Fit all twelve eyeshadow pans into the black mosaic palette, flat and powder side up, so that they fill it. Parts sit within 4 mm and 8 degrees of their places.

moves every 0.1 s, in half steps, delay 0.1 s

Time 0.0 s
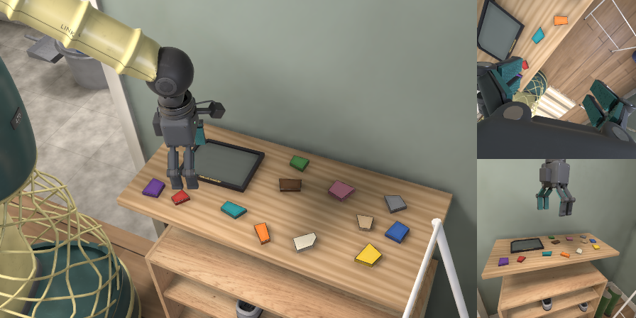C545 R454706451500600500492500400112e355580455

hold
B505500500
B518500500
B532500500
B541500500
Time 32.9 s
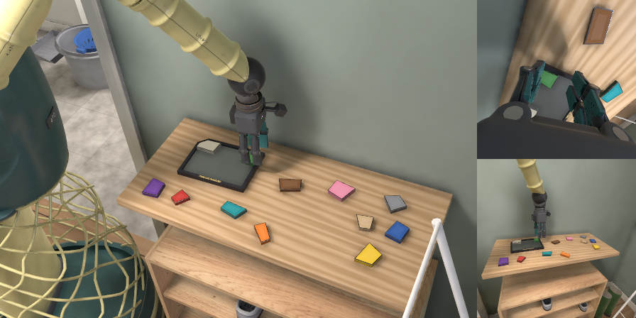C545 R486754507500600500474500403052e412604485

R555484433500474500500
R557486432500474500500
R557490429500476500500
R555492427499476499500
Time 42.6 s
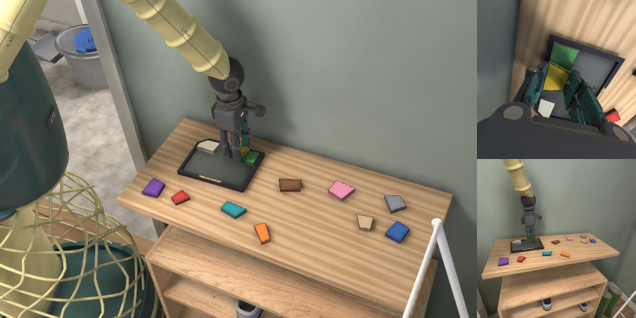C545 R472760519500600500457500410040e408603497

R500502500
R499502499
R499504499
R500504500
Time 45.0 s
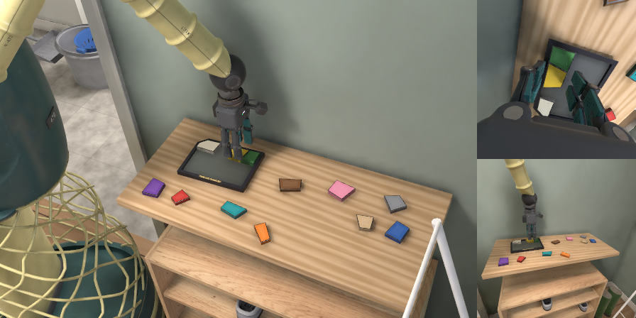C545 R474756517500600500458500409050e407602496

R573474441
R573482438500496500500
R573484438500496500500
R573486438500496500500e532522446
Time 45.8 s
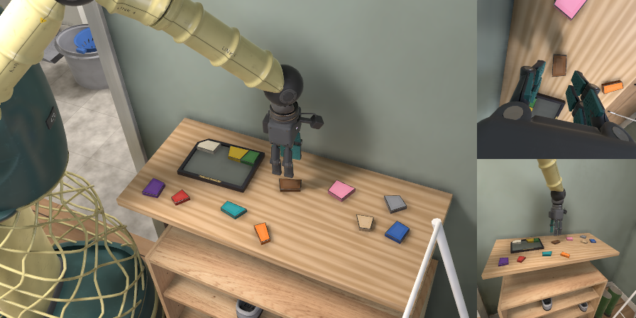C545 R505749490500600500464500407050e418609474

R575504439499496499500
R575510439500496500500
R575516439500496500500
R575520439500496497500
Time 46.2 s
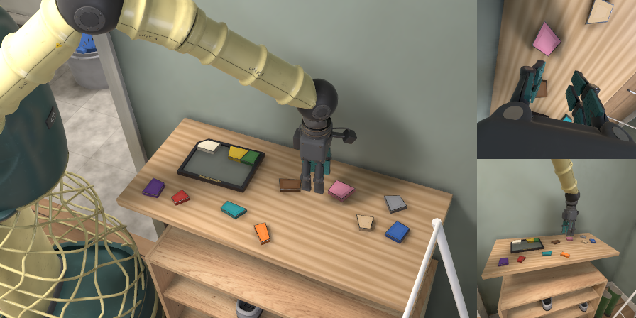C545 R522750477499600500467500406050e426618465

R573524438500496497500
R572526439499496499500e538568462
R565528446499496499500
R554526456
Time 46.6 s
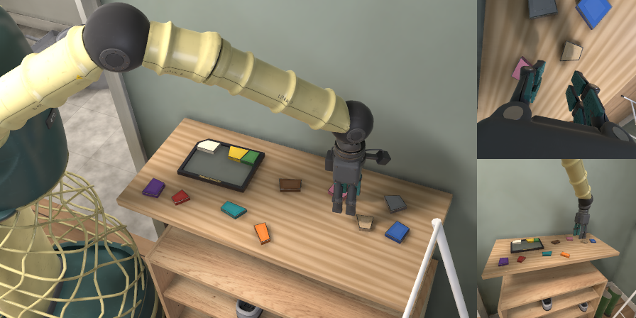C545 R538756463499600500470500405050e435632457

R541518468500498497500
R528512480
R513506491
R504502499
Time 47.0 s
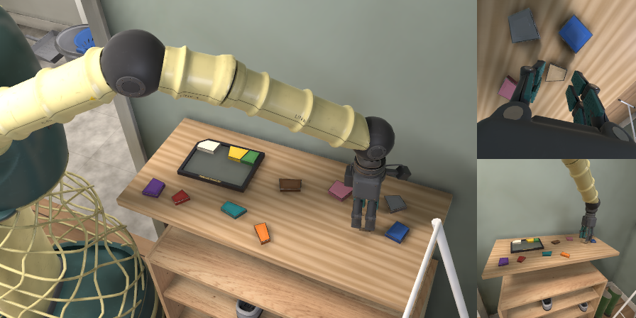C545 R546760457500600500471500404050e440643453

hold
hold
hold
hold
R497508503
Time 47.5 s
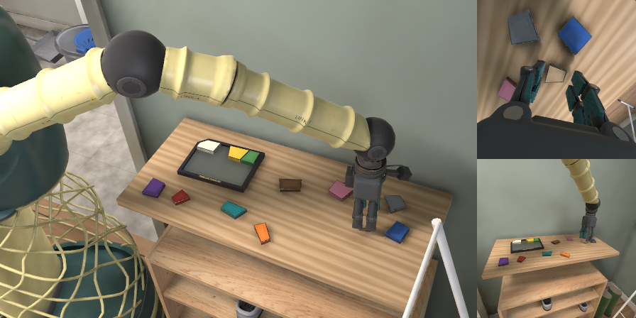C545 R546760457500600500471500404050e440643453

R494518503
R497524503
R500522500
R500514500
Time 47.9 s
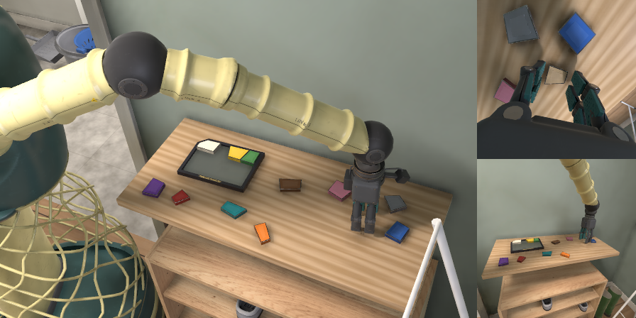C545 R545763457500600500471500404050e441645453

hold
hold
R499498501500500500491
hold
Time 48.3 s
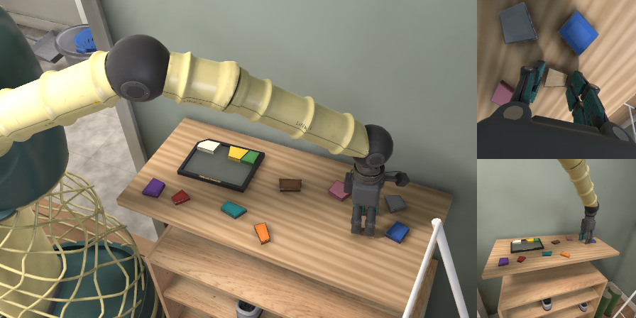C545 R545765457500600500471500404051e442646453

hold
hold
R500500500500500500492
hold
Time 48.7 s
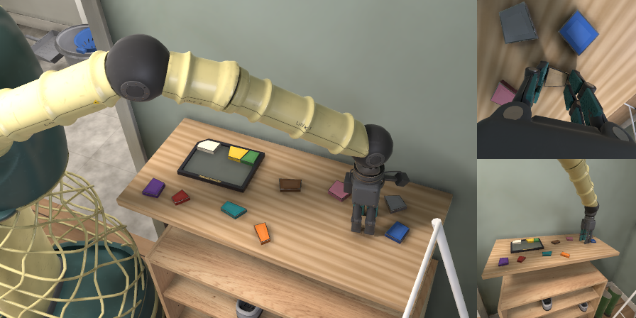C545 R545765457500600500471500404041e441646453

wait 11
R499502499
hold
hold
hold
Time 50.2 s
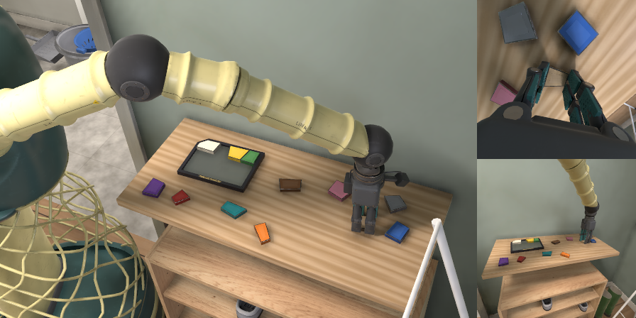C545 R545765457500600500471500404038e441646453

R496484504500496500500
R491466508500490500500
R479458516500478500500
R468464524499466501500
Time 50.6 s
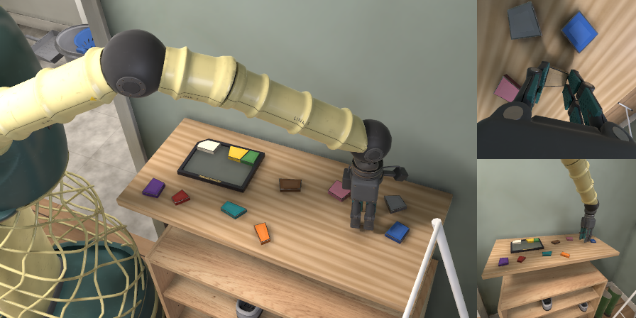C545 R544760458500600500476500403038e440643453

R465472530499462501500
R465476530500462500500
R462482530501462501500
R462484530501462501500
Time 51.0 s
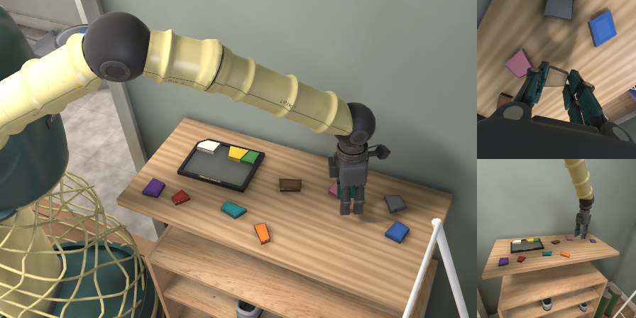C545 R536754464501600500505500400038e435634452

R463486531500462500500
R463488531500462500500
R462488530500462500500
R460490531501462501500
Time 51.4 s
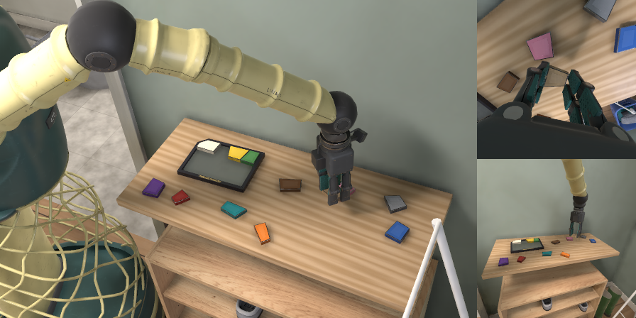C545 R528752471501600500533500406038e431627450

R460492531500462503500e485482484
R460494531499464501500
R462494530500464500500
R460492531501462501500
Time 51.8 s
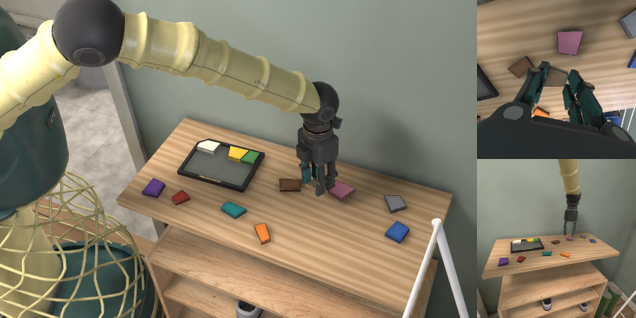C545 R520750477500600500558499419038e427622448

R460494531501462501500
R460498531500462500500
R460498531500462500500
R462496532500462500500
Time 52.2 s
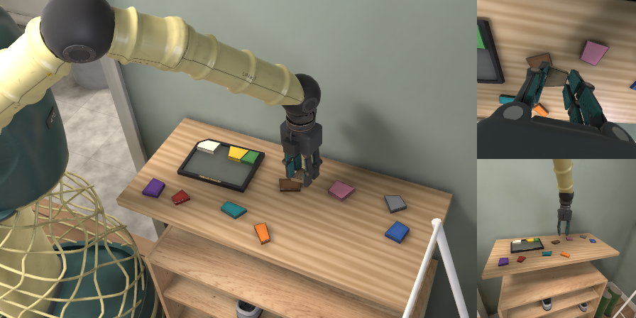C545 R511749484501600500579499439038e424618446

R462496530501462501500
R462498530501462501500
R462500530500462500500
R463500531500464500500
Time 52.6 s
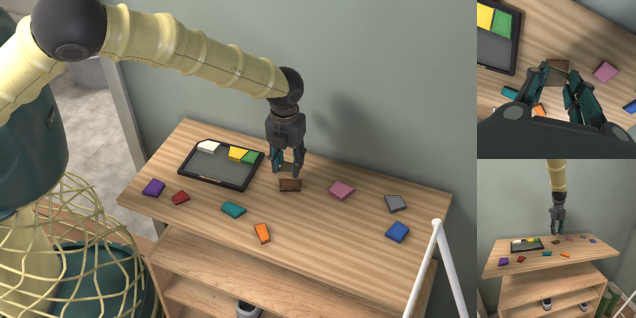C545 R503749491500600500593500464038e422616444

R462498532500464500500
R460500531500462500500e496498487
R460502531500462500500
R460504531500462503500
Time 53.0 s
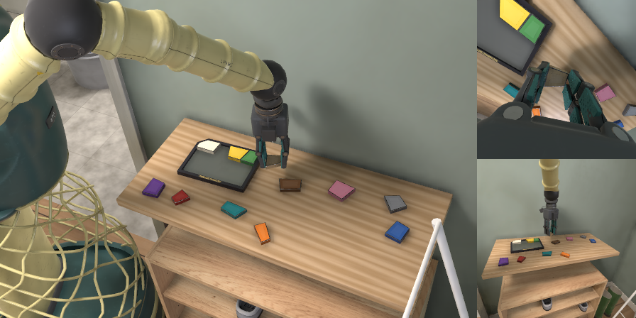C545 R494749497501600500600499492038e420614443

R462502532500462503500
R462504532500462500500
R460504531500462500500
R460504531501462501500
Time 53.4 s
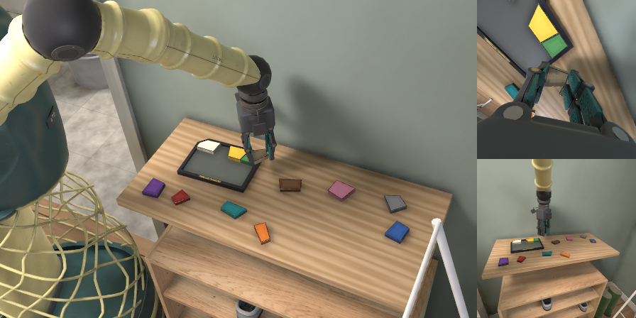C545 R486750504500600500598500521038e420614442

R460506531501462501500
R460508531500462500500
R460508531500462500500
R463508531500462500500
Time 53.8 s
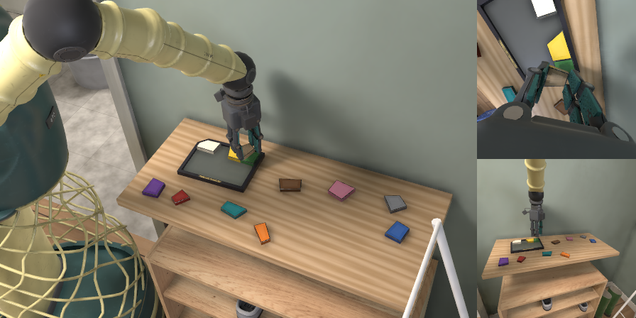C545 R478751511500600500587500548038e420614442

R463510531500464500500e506510497
R463510528501464501500
R465512527501462501500
R465512527500462500500
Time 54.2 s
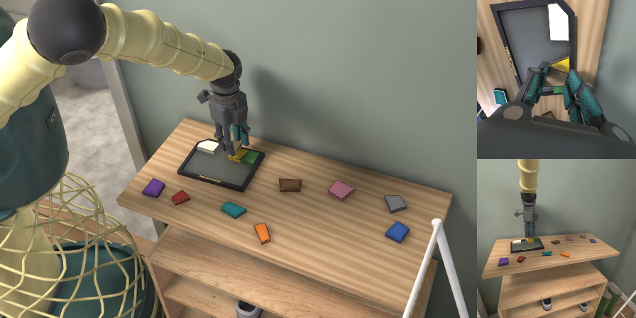C545 R470753517500600500571500571038e421616442

R468514527500466500500
R475512523500472500500
R481514515501478501500
R487514509500484500500
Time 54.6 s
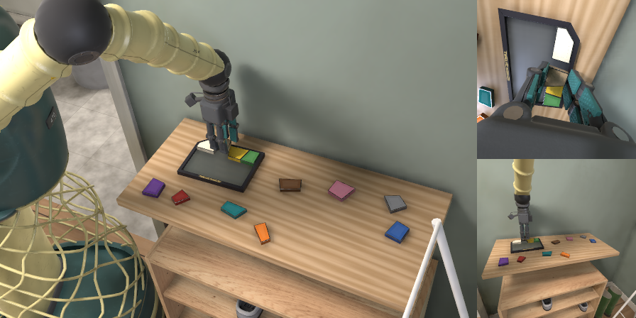C545 R463756523500600500552500586038e423617443

R494508505
R497502503
hold
hold
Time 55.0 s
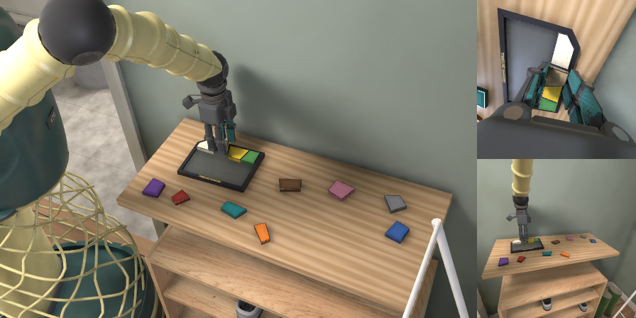C545 R462758524500600500547500588038e424618444

hold
hold
hold
R499502499500498500500
R500504497
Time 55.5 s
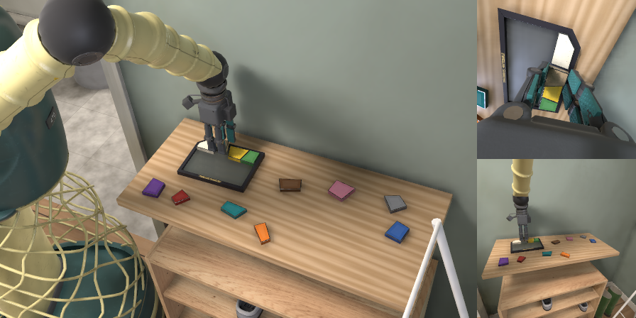C545 R462758523500600500547500588038e424618444

R500506497500498500500
R500506497
hold
R500502500
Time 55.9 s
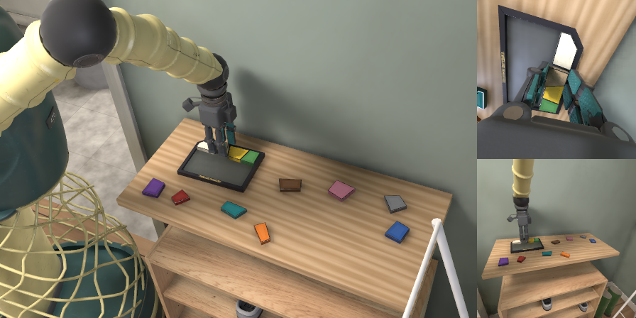C545 R462759523500600500546500589038e424619444

R500504500
hold
R500502500
R499502501
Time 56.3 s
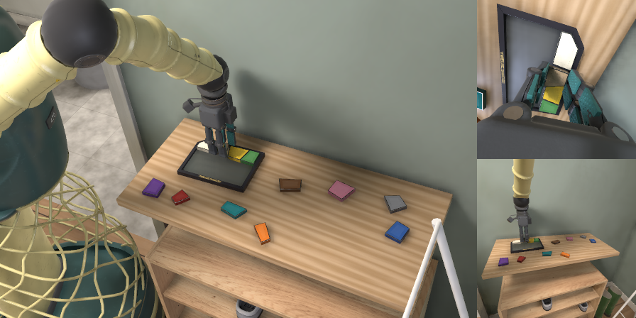C545 R462760523500600500546500589038e425619444

R499504501
R500504500
hold
R500502500
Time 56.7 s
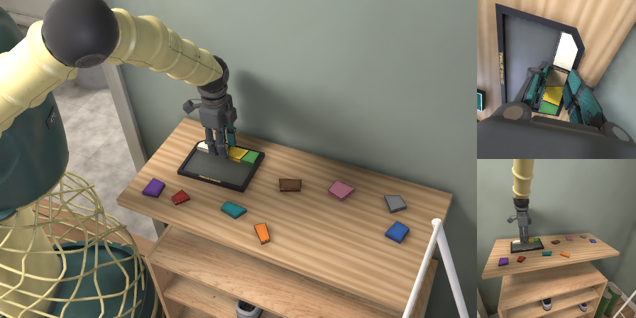C545 R462761523500600500546500589038e425620445

R500504500
hold
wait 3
R500500503
hold
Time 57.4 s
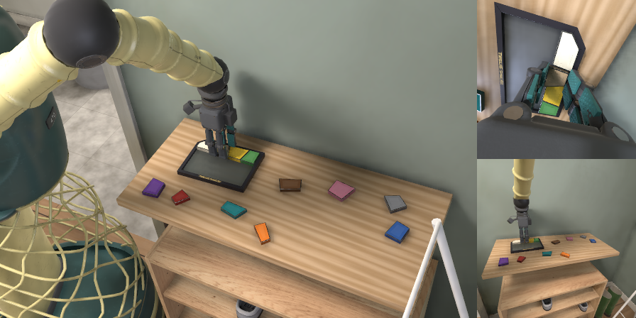C545 R462761522500600500546500589038e425620445

R500500503
R500500503
R500500503
R500500503
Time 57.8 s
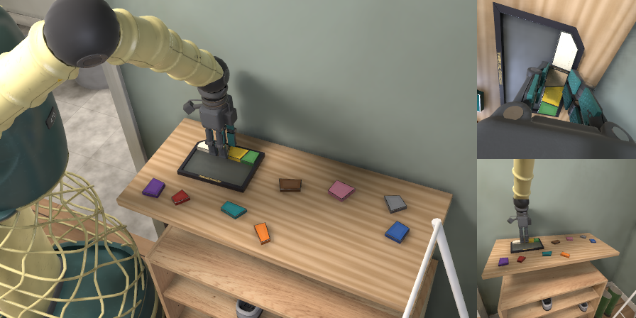C545 R462761523500600500546500589037e425620445

R500500503
R501500504
hold
R500500503
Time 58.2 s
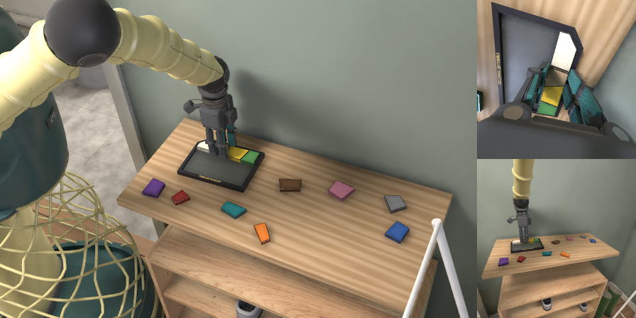C545 R462761524500600500546500589037e425620446

R500500503
hold
hold
hold
R500500500500500500515
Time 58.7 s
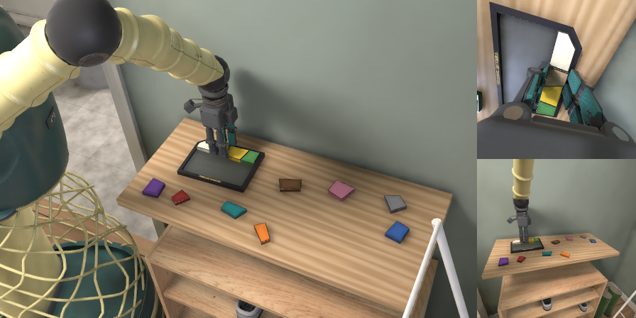C545 R463762524500600500546500589038e426620446

hold
R499500501500500500505
hold
hold
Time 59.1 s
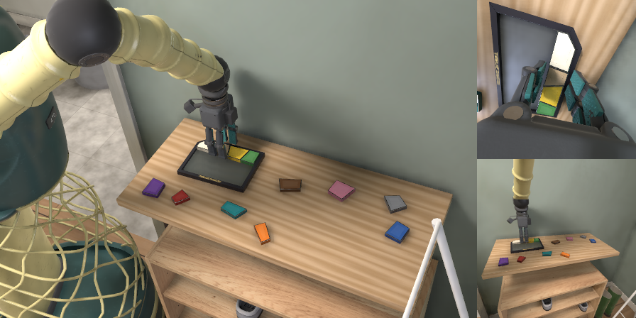C545 R462762524500600500546500589047e426620446

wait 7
R502480496
R502462485
R505458455501502499500e473484444
R507464428500504500500
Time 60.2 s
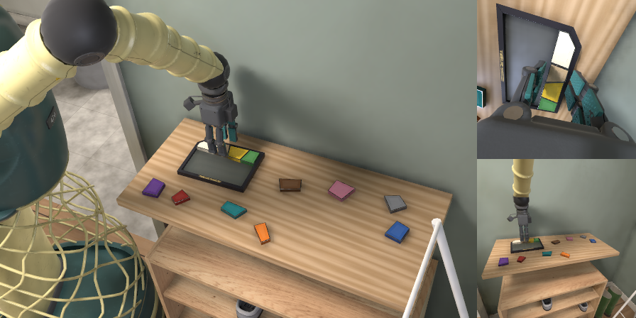C545 R463758523500600500546500589047e424618444

R511472411500504500500
R511482408500504500500
R511492408500504500500e471504421
R511502406499506501500
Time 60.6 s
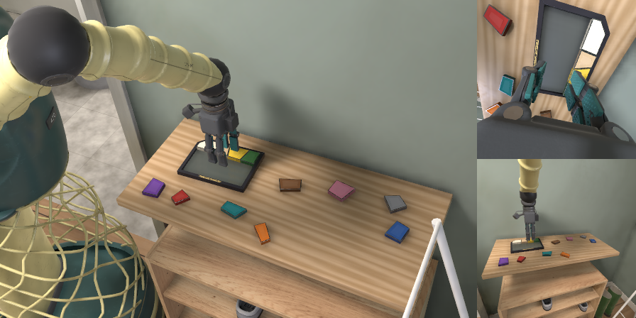C545 R465751505501600500549499587047e416616427

R511514406499506501500
R511520411499504501500
R510526423500504500500e485522448
R510530434
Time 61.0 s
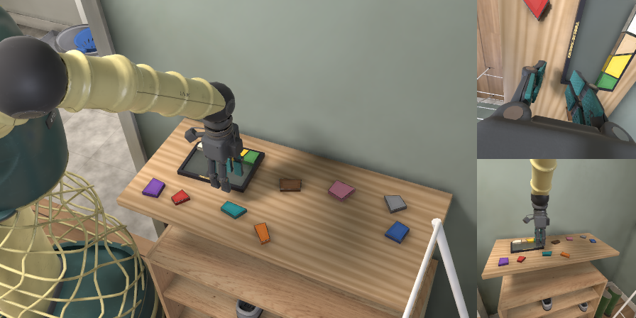C545 R467754485500600500552500586047e411618412

R506528451497502500500
R504518469497502500500
R502508487
R500502497
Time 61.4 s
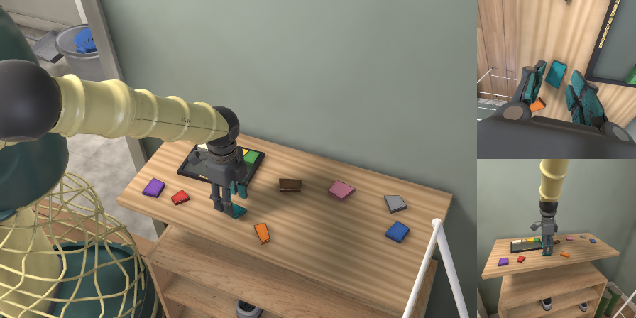C545 R469759473500600500553500585047e409622406

hold
hold
hold
hold
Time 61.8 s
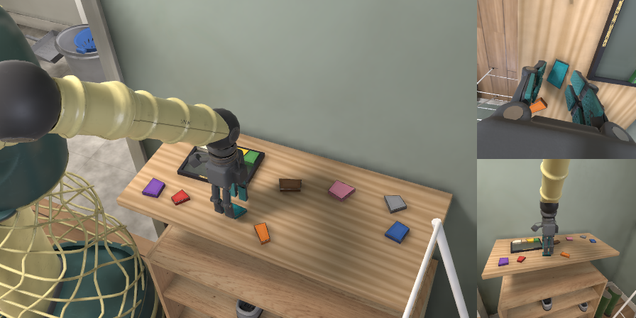C545 R469760473500600500553500584047e409622406

hold
R499510501
R500520503500502500500
R500524503
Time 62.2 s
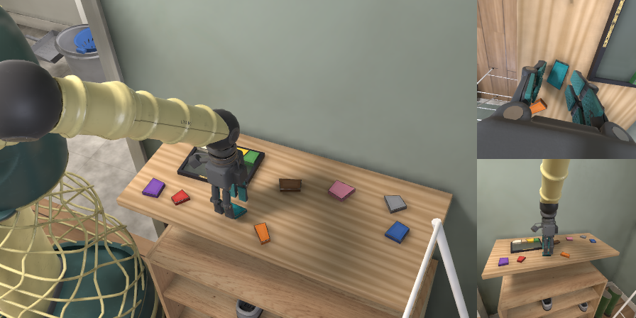C545 R468761473500600500554500584047e410622406

R500522500e510512499
hold
R499504501
hold
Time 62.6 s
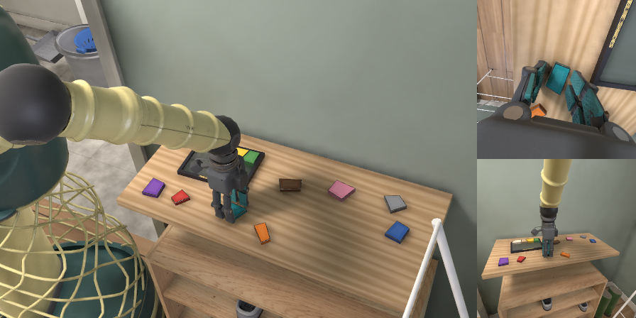C545 R469765473500600500554500584047e412625406

R499500501500500500491
hold
hold
hold
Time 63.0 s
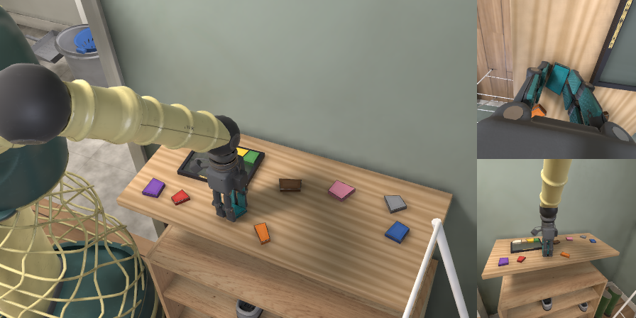C545 R468765473500600500554500584038e412625407

R501500501500500500492
hold
hold
hold
hold
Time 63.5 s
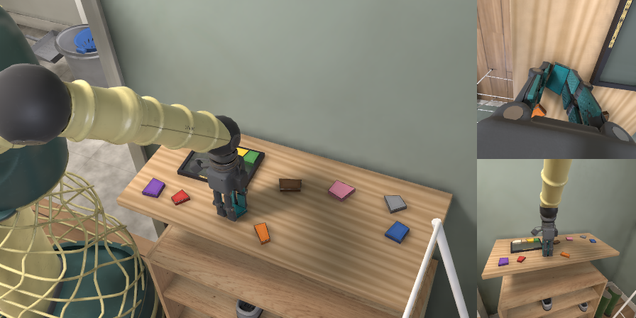C545 R469765473500600500554500584034e412625406

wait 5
R500482506500504500500
R501466510500512500500
R502464517500522500500
R502470523500532500500
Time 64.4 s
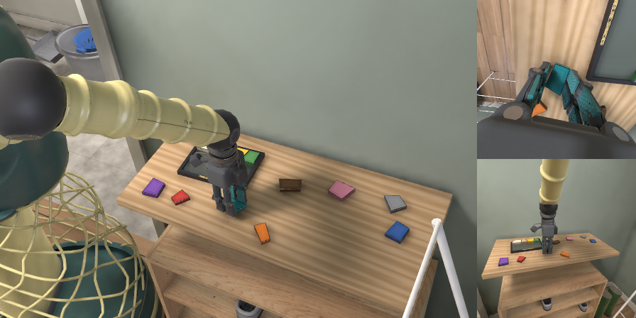C545 R469760474500600500559500580034e411622407

R503478521500538500500
R503482519500538500500
R502484517500538500500e499482525
R501486516500538500500
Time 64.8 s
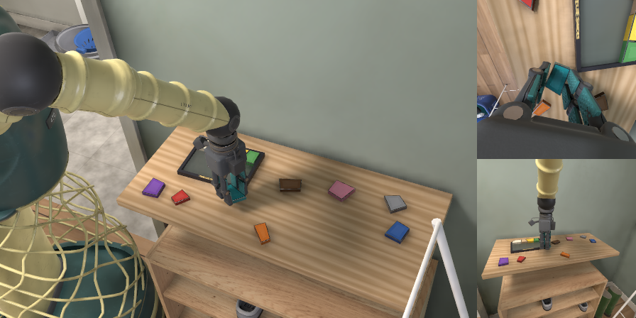C545 R469756479500600500579500561034e410617414

R502490514500536500500
R504490516500536500500
R502490517500538500500
R502492514500538500500
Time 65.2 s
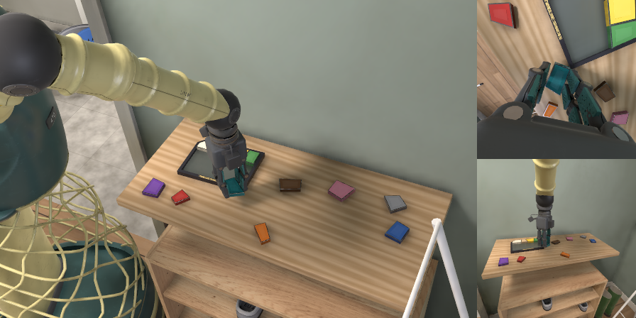C545 R470754482500600500593500536034e409612420

R501494513500536500500
R501494513500536500500
R502494514500538500500
R501496513500538500500
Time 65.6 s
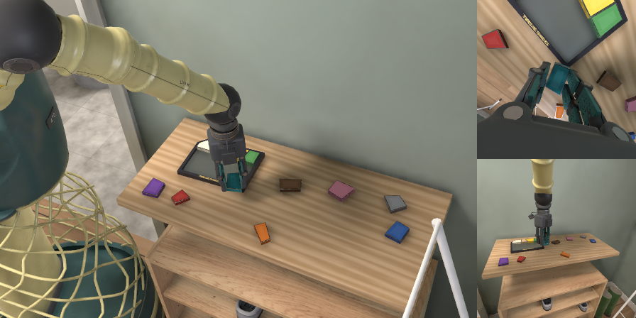C545 R470752485500600500600500509034e409608428

R501498513500538500500
R501496513500538500500e499488531
R502496514500536500500
R502498514500536500500
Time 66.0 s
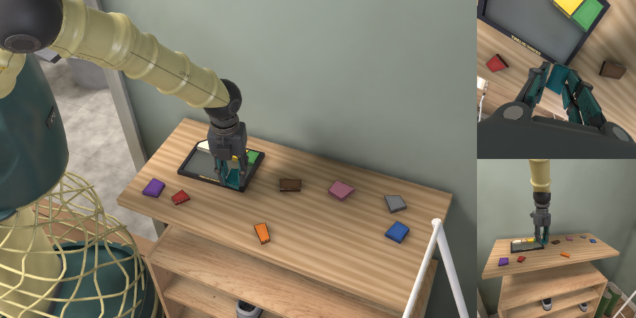C545 R471752488500600500598500480034e409605435

R501498516500538500500
R501498516500538500500
R501500516500536500500
R502500514500538500500
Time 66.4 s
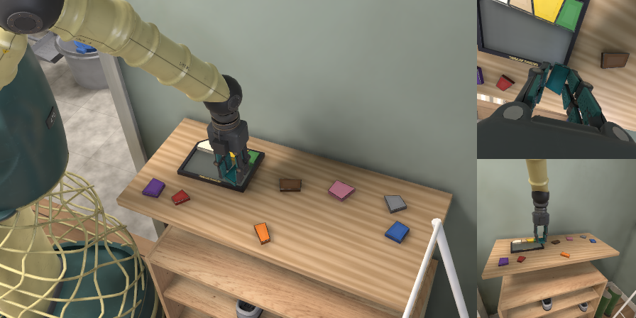C545 R471751491500600500588500453034e409602444

R504500513500538500500
R502500514500538500500
R502500514500538500500
R504500513500536500500
